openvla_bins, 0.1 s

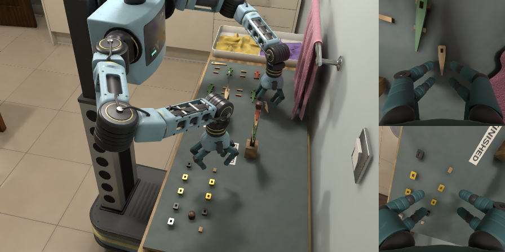R 75 114 1185, -1 75 66, 97 -15 19, 56, tips 19 -36 119, 19 36 118, -19 36 118, -19 -36 118. L 316 -97 1516, -2 75 66, 100 -1 4, 27, tips 19 22 131, 19 -21 131, -19 -21 131, -19 21 131. Base. Camera 976, 2 -75 -66

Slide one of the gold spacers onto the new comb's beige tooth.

128 133 128 129 138 137 130 128 128 128 128 128 128 128 128 128 128 128 128 128 128 128 128 128 128 61 128 128 128 128 128 128 128 128 128 128 128 128 128 128 128
